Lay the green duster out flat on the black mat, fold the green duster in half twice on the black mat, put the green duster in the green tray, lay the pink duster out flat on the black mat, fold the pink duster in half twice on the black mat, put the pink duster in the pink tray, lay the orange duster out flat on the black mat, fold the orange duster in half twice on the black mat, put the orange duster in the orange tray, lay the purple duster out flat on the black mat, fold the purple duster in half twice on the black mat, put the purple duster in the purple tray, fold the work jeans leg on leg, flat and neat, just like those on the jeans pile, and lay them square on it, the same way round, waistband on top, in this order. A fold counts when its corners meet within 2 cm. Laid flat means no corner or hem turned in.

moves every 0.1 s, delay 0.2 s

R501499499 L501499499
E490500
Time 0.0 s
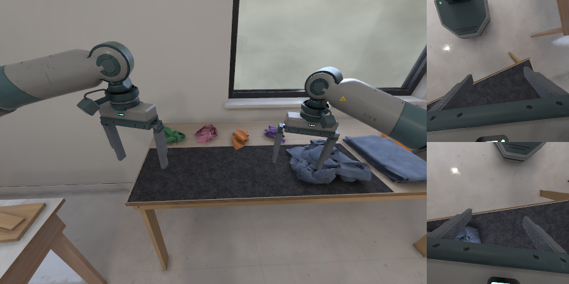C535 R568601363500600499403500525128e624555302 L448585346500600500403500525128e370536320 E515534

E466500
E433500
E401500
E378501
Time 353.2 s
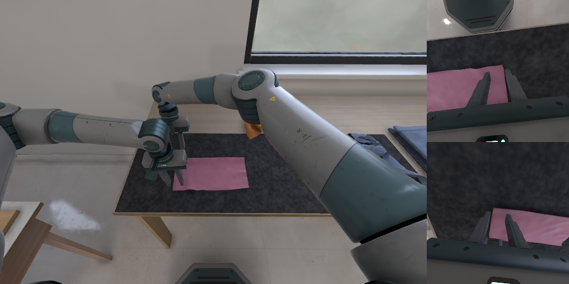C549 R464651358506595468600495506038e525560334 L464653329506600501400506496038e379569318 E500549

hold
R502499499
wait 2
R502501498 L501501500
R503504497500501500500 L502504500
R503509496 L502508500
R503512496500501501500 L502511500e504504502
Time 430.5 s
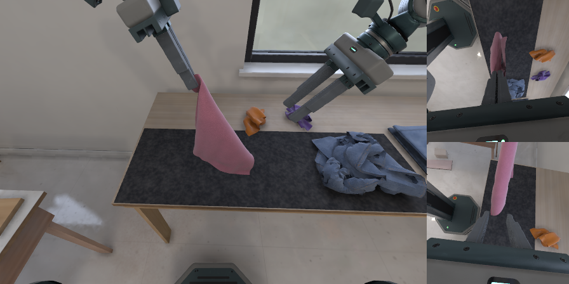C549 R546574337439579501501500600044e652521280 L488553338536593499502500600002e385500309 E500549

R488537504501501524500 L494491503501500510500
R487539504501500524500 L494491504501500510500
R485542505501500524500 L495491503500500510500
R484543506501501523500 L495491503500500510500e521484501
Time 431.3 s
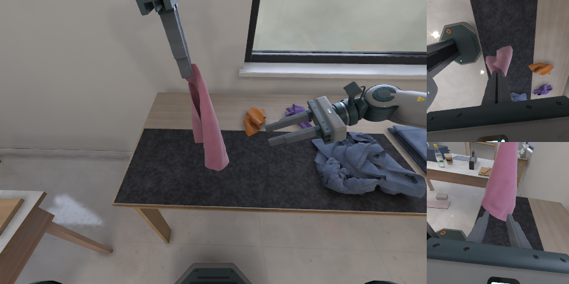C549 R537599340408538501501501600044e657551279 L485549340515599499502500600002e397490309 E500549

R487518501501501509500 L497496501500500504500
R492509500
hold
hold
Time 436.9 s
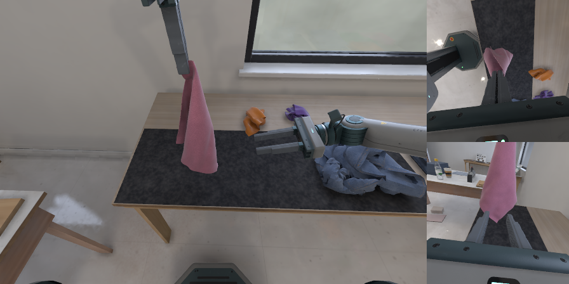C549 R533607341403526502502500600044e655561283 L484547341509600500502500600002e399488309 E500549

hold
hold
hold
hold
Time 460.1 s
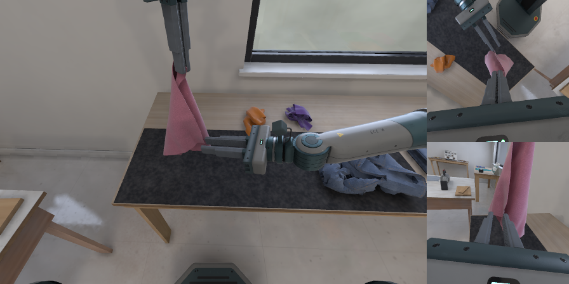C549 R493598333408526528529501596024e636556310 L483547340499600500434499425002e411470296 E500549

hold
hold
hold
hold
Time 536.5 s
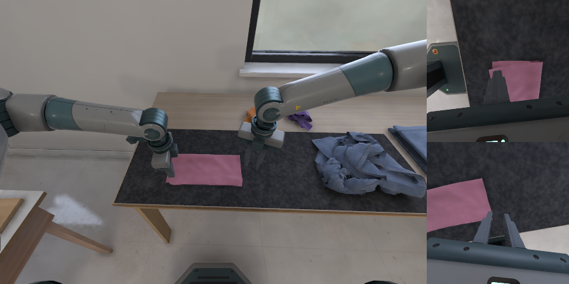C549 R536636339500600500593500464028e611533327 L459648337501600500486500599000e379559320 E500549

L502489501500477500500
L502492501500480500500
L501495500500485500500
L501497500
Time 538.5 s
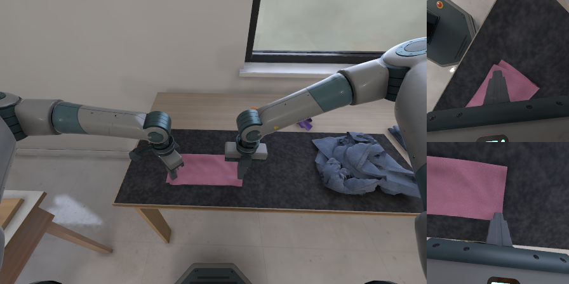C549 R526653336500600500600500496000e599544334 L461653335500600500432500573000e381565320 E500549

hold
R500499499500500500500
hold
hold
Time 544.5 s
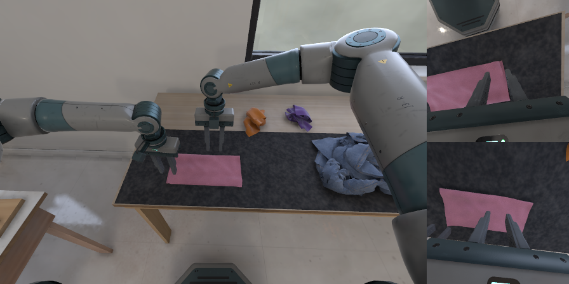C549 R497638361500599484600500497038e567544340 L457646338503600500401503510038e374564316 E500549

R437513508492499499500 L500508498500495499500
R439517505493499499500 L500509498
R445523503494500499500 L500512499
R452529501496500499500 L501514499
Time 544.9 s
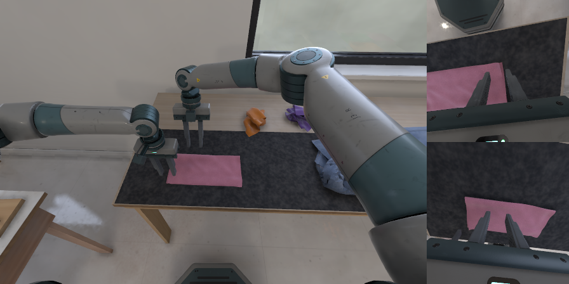C549 R477641365501596473600498498038e541554339 L456649337504600500400504503038e374566315 E500549

R464531498497500499500 L501514499
R477528495 L501512498
R488520495 L501508498
hold
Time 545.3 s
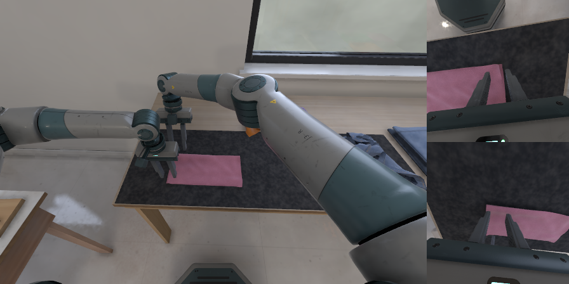C549 R462650366502594467600497498038e519566331 L456653337505600500400505502038e374569314 E500549

hold
hold
hold
hold
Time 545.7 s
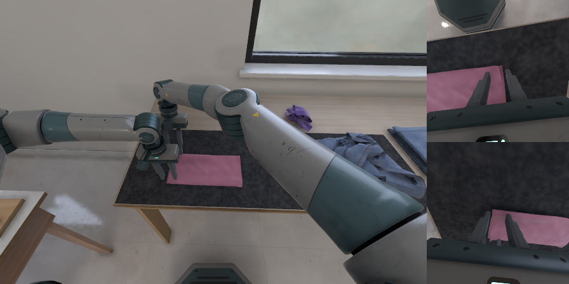C549 R459654365502594467600497498038e516568329 L456655337505600500400505503038e374569314 E500549

hold
R502499498
R503499498
R504499498
hold
R503498497
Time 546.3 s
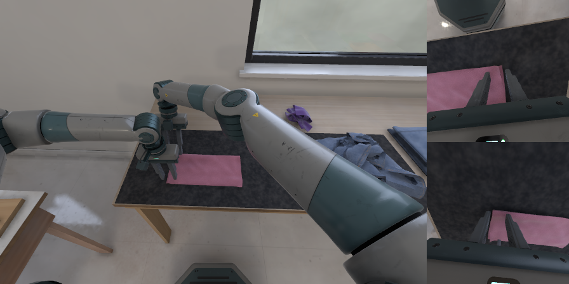C549 R459654365503595468600497498038e516568330 L456655337505600500400505503038e374569314 E500549

hold
hold
hold
hold
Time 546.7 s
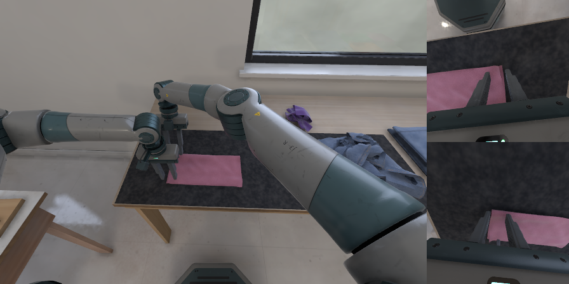C549 R460654365503595468600497498038e517568330 L456655337505600500400505503038e374569314 E500549

R501502498 L501502499
R502506497 L502505499
R502511496 L502509500
R502513496 L501512500
R502513496 L501512500
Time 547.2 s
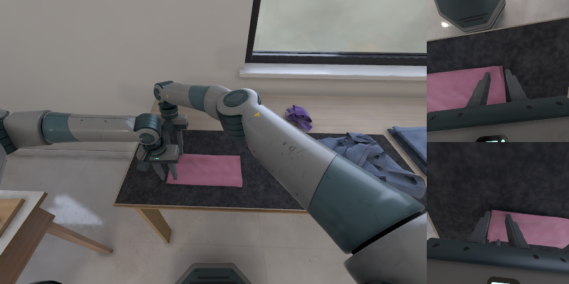C549 R460656365503595468600497498038e517569330 L457656337505600500400505503038e375570314 E500549

R501510497 L500510500
hold
hold
hold
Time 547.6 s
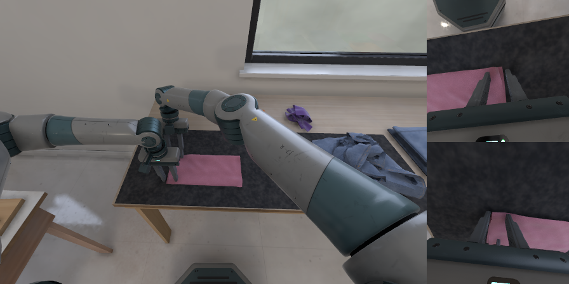C549 R460659365503595468600497498038e515572329 L456660337505600500400505503038e375572314 E500549

hold
R505501497500500500493 L504502499500500500493
R507500497 L506502499
R508500497500500500493 L506503498500500500495
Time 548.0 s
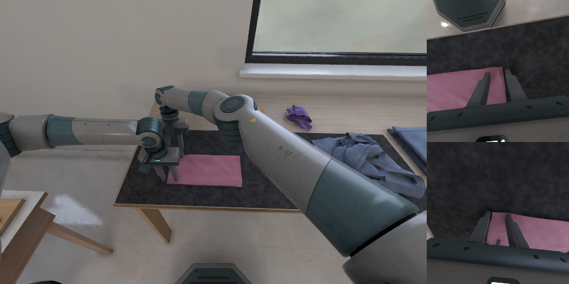C549 R460659365502595468600497498033e515572329 L457660338505600500400505503031e375572315 E500549

hold
hold
hold
hold
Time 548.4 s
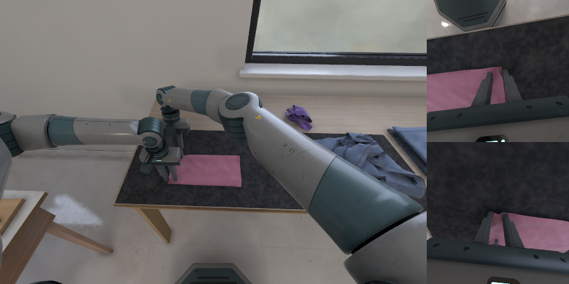C549 R461659365503595468600497499026e518571330 L458660338505600500400505503026e376573315 E500549

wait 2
R504500498500500500490 L504503499500500500490
R506500498500500500490 L505503499500500500490
R506500498500500500492 L506503498500500500490
R506501498500500500492 L504504498500500501492
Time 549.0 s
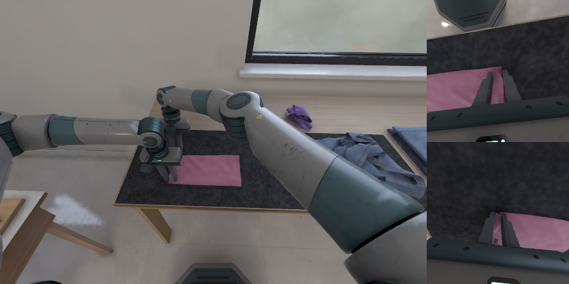C549 R462659365503595468600497499016e519571331 L458659338505600500400505503016e376573315 E500549

R504501498500500500495 L504504498500500500493e504500503
R503501499500500500495
hold
hold
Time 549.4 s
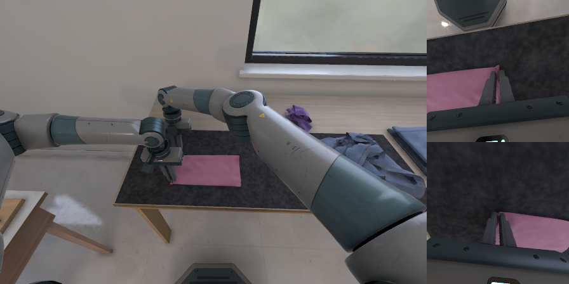C549 R463659365503595468600497499008e521571332 L459659338505600500400505503009e377572316 E500549

hold
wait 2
L500502498500500500531
L499499498
L498495499
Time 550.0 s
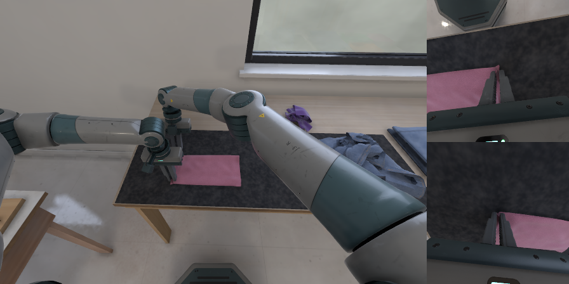C549 R463659365503595468600497499008e520571331 L459659338505600500400505503014e377572316 E500549

L496491499
L498487499
L501485499
L502487500
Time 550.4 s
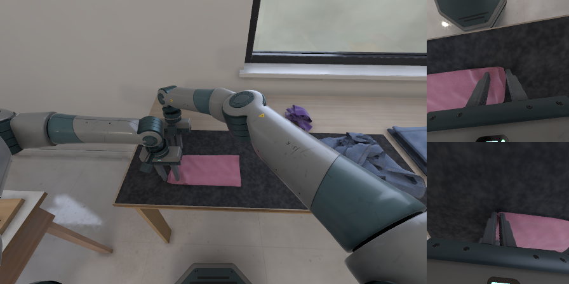C549 R463659364503595468600497499008e520571331 L458657337505600500400505503040e376571315 E500549

L502490500
hold
hold
hold
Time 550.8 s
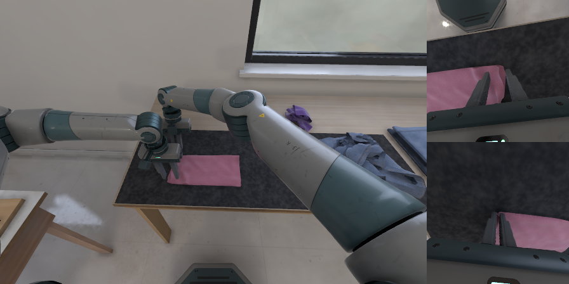C549 R463659364503595468600497499008e520571331 L458654338505600500400505503040e375569316 E500549

hold
L500501499500500501506
L500504499
L500508499
L500510499500500501500
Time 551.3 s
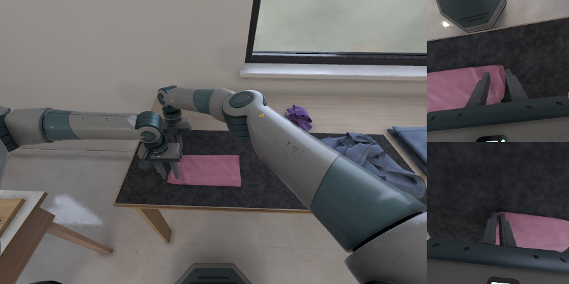C549 R463659364503595468600497499008e520571331 L458654338505600500400505503045e376569316 E500549

L500512499
L500513499
L500511499
L501509499
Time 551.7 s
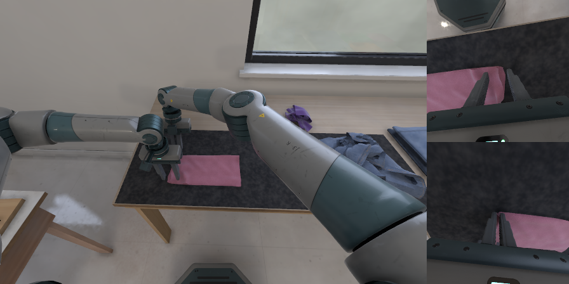C549 R463659364503595468600497499008e520571331 L458657337504600500400504503046e376571316 E500549

hold
hold
hold
L504503499500500501487
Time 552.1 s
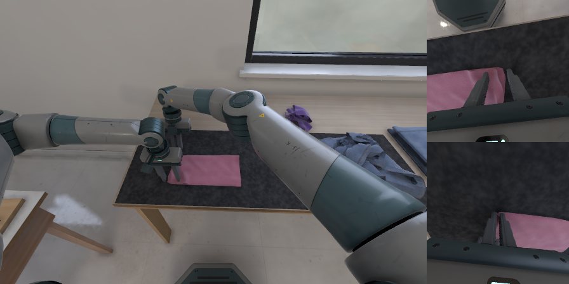C549 R463659365503595468600497499008e520571331 L458660338504600500400504503045e376572316 E500549

L507503498
L506503498500499501497
hold
L503503498500500500503
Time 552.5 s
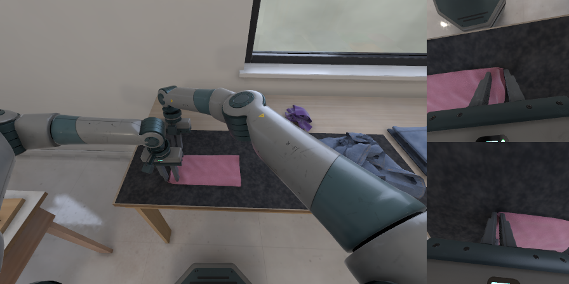C549 R463659365503595468600497499008e520571331 L459659338504600500400504503029e377572317 E500549

hold
hold
hold
hold
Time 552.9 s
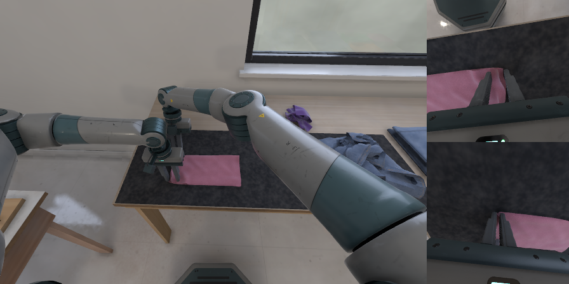C549 R463659365503595468600497499008e520571331 L459659338504600500400504502031e378572317 E500549

hold
L503503498500500500490
L503503498500500500490
L502503498500500501490
L501503498500500501490
L501503498500500501492
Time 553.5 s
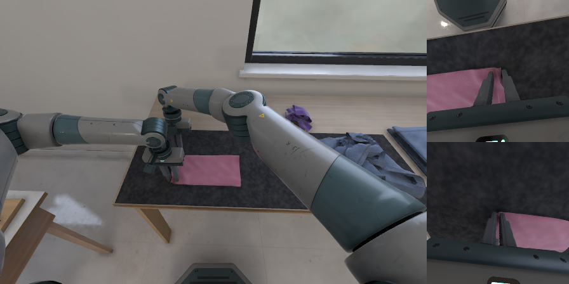C549 R463659365503595468600497499008e520571331 L460659338504600500400504502017e378573317 E500549

L500503499500500501494
hold
hold
hold
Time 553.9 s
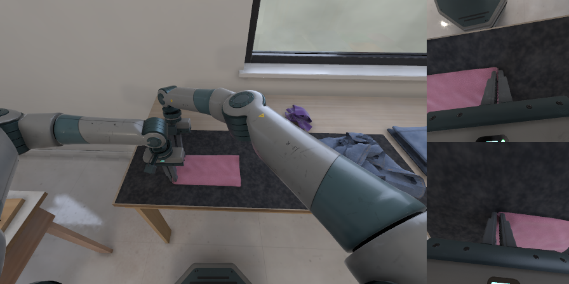C549 R462659365503595468600497499008e520571331 L460659338504600500400504502004e378573317 E500549

hold
R505493498500500501500 L502496498
R508484498500500502500 L505487498500500503500
R514473499500500504500 L510476497500500504500e514485513
R519465498500500505500 L516466497500500505500
R523462497500500505500 L521463497500500505500
R525463496500501505500 L525463497500500505500
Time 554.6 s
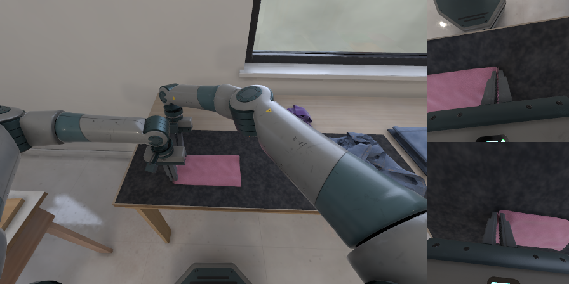C549 R465654364501595468600499499008e530565335 L462655337501600500400501502003e382569320 E500549

R527466498500500506500 L528466498500500506500
R530467499500500506500 L529469498500500506500
R534471498500500506500e549479507 L532473498500500506500
R537474496499500506500 L535477498500500506500
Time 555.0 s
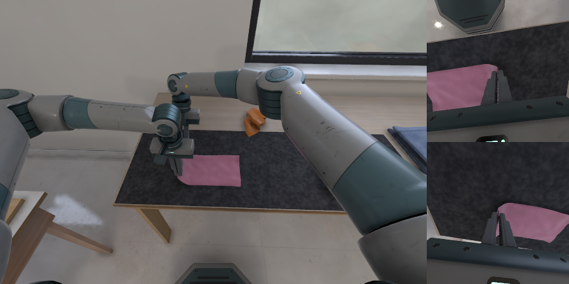C549 R472643364495595469600505498008e545557340 L469644336496600500400496502003e391563327 E500549

R538478496499500506500 L538480498500500506500e550486521
R539482496499500506500 L540483498500500506500
R540487496500500506500 L541486498501500507500
R541493496500500506500 L542491497501500506500
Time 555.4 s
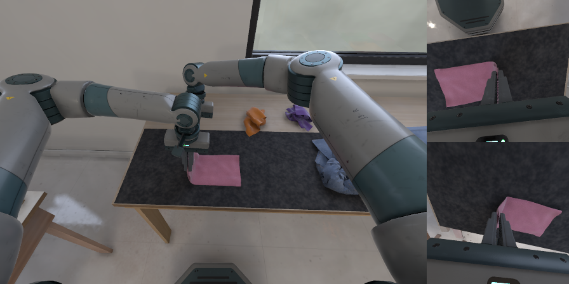C549 R483636364489594469599511498008e562550341 L480637336489599500401489502003e406558333 E500549

R542498496500500506500 L542495497501500506500
R542502497499500506500 L543500497500500506500
R541508497499500507500 L542506497500500506500
R539512497500500507500 L541512496501500506500
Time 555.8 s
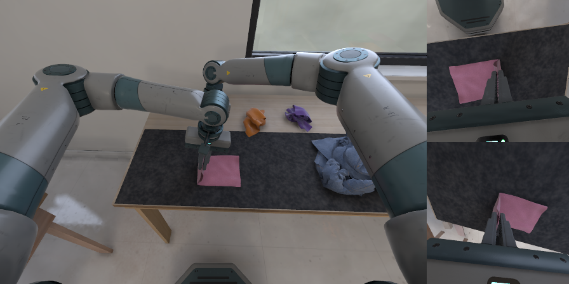C549 R496634363483593469598518498008e578550339 L493635336482598500402482502003e423557338 E500549

R538518498500500506500 L539517497501500506500
R535521498500500506500 L537521498501500506500
R532526497500500506500 L534526499501500506500e550516497
R529529497500500506500 L530530500501501506500
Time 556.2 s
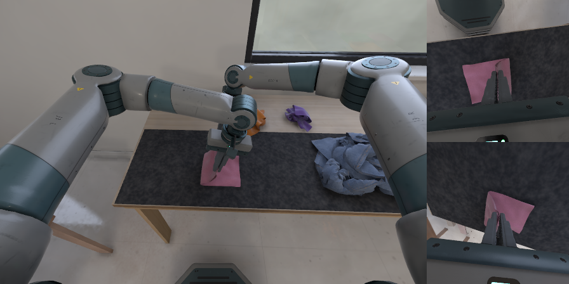C549 R508638363476592469597525498008e592555336 L505639335475597500403475502003e441561339 E500549

R526532498500501505500 L525533500501501505500
R523533498500501505500 L520534499500500505500
R517529498500500504500 L515529499
R511522499501500503500 L510523499501500503500
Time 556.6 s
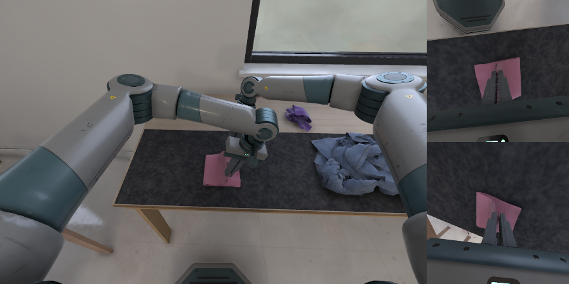C549 R517648362470590468595531498008e600562332 L515649336469595500405469503003e454567338 E500549

R506513499 L506513499
hold
hold
R499500499
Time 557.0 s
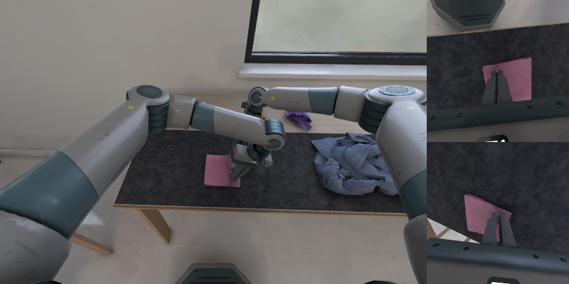C549 R521655362467589469594534497008e603567331 L518656336465594501406465502003e460571336 E500549

hold
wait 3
R497499499 L498499499
R496499500
hold
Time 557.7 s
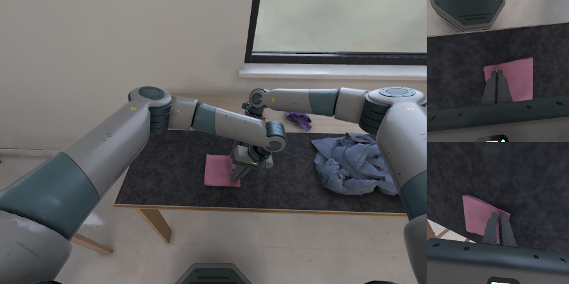C549 R521656362467589469594534498008e603567331 L519656335466594501406466502003e460571336 E500549

hold
hold
hold
R501500499500500496520 L500500499500500496524
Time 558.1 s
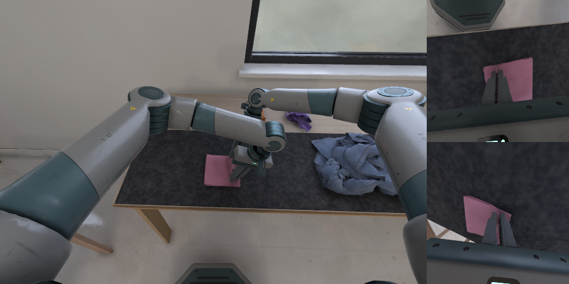C549 R520656363467589469594534498008e602567331 L518656336466594501406466502003e460571336 E500549

R502500499499500492500 L501501498499500491500
R503501499499500487500 L503502498499500486500e471503504
R503502499499500483500 L504503498499500482500
R505503500500500480500 L507503498499500479500
R508503501500500478500 L509502498499500478500
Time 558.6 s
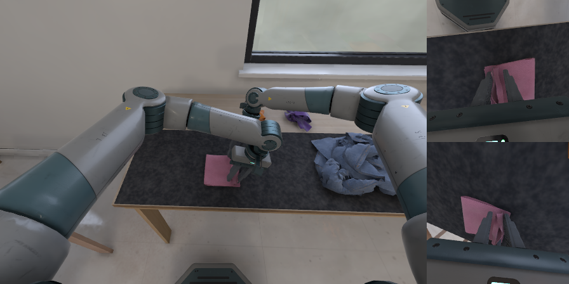C549 R521656363475591468597526497028e597564333 L519657335475597501403475502027e452572337 E500549

R512503501500500478500 L512502498500500479500
R515502501500500480500 L515502499500500480500
R517502500500500485500 L516501499500500486500
R516501499 L517500498
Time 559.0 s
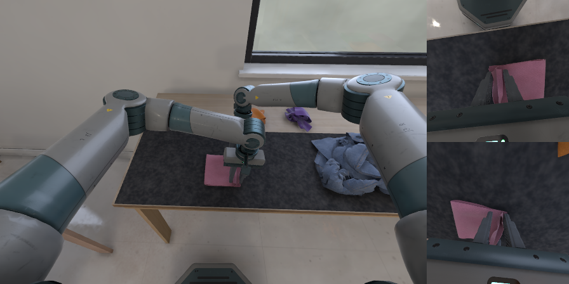C549 R524657363496595468600504497028e588560337 L522658335497600500400497503027e440576337 E500549

R516500499 L517500498
R515499499 L517500498
R513499499 L514500498
R509499500 L510499498
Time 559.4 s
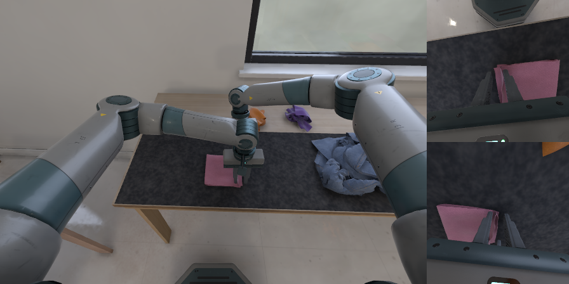C549 R530658363505595468600494497028e587559337 L528658335506600500400506503027e440578336 E500549

L506499498
hold
hold
R500499499
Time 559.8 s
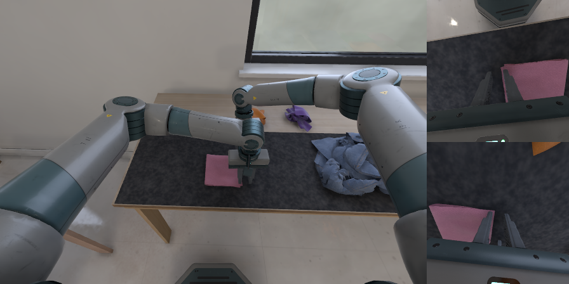C549 R532658364505595468600494497028e588559337 L531658335506600500400506503027e443578336 E500549

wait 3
R499489499 L500493499
R500479499 L501485499e500489503
R501467500501497500500 L501474499
R504461501502494501500e507476499 L500466499
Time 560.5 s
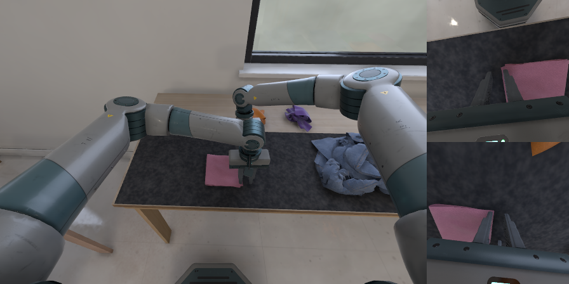C549 R533656363505595468600493497028e589557337 L531657335507600500400507503027e443577336 E500549

R510460505503489503500 L494463498500500501500
R515462509505485504500 L485462497500500503500
R519466512506481505500 L475464496500500504500
R521469514506480505500 L467464495500500504500
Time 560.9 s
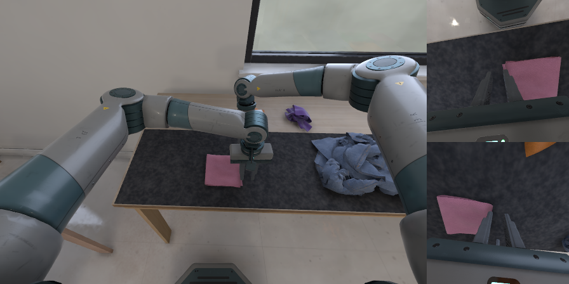C549 R535645365506595471600495505028e593550336 L531648335506600500400506503027e442570338 E500549

R520475511506479504500 L463468494500500504500
R517480508505479504500 L461472494500500504500
R513485504505478503500 L462479493
R511489501504478503500 L462484493
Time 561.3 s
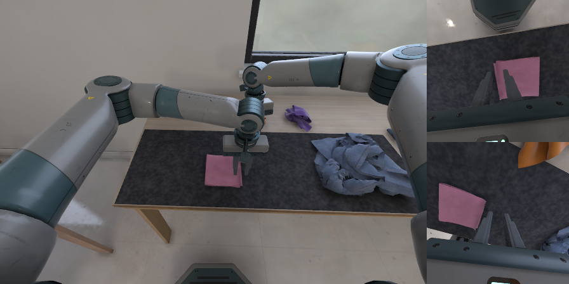C549 R541636369506597478597500526028e600544333 L521637333502600501400502503027e434563339 E500549

R508491500504478502500 L463489493
R508492499503478502500 L462491493
R507493498503478502500 L460492494e462494494
R507494497503478502500 L458493495
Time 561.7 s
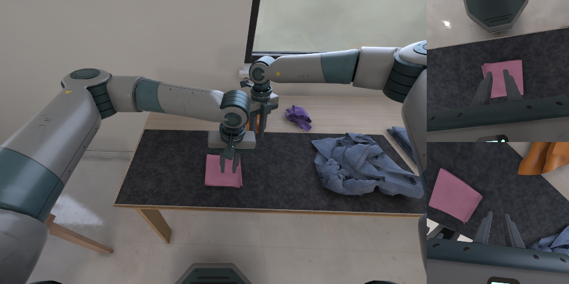C549 R544633370507599485588501548028e604542331 L510632331501600501400501503027e424560338 E500549

R506495496503478503500e509496495 L456493496
R505496495503478503500 L455493496
R503496493503478502500 L454493497
R502496492503479502500 L455494498
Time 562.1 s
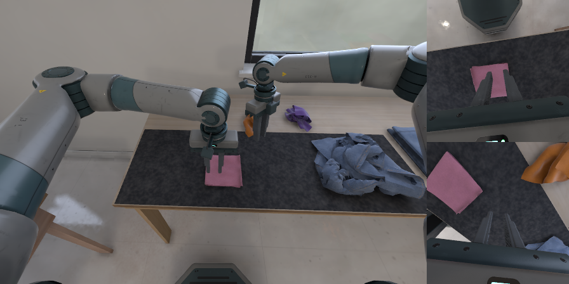C549 R547631370508599490573501568028e608540329 L497630330501600501400501503027e410558335 E500549

R501497493502482502500 L462497498e464495486
R501498494502487502500 L471499498
R501499496501492501500 L483500498
hold
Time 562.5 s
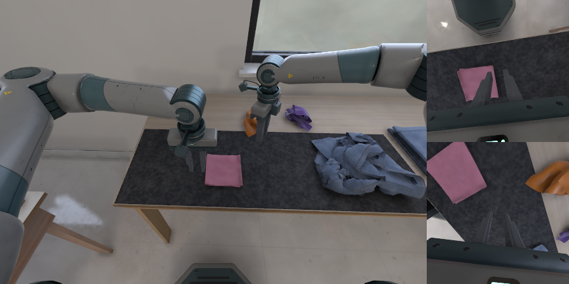C549 R547631368507600494557501582028e611539327 L484629330501600500400501503027e398557331 E500549

hold
hold
hold
hold
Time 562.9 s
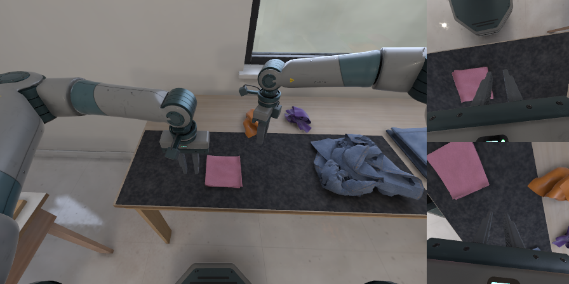C549 R548632368507600495552500585028e612541327 L480631329500600500400500503027e396558330 E500549

hold
R496499498500495500516 L495496498500502500500
R492500496500490501500 L489492498501505500500
R486500494500483501500 L483488497502508500500
R482500493500479502500 L479485496502510500500
R480499492501476502500 L476483496502512500500
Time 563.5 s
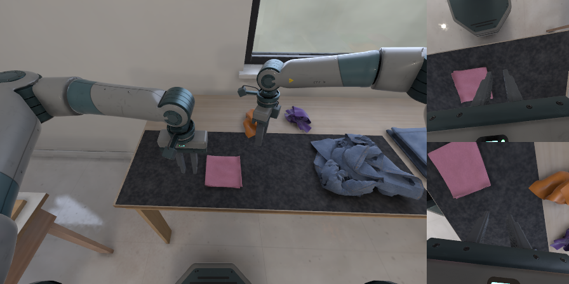C549 R546633367507600496545501589044e611541327 L478629329500600501400500507027e393557329 E500549

R479499491501475503500 L475482496502512499500
R479498490500475503500 L476483497502513499500
R479498491500475503500 L477484497503513499500
R479499491500475502500 L477484497503513500500
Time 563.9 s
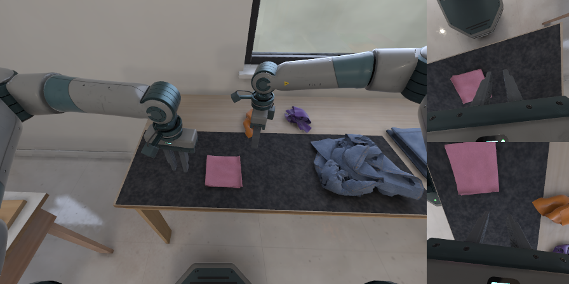C549 R539632365505600498520501598044e609542329 L470624328501600503402501520027e385553324 E500549

R480501491500474502500 L477483496503513500500
R480501491500474502500e489502506 L478483496502513500500
R479501491500474503500 L479483496502513500500
R478501491500475503500 L480484497502513499500
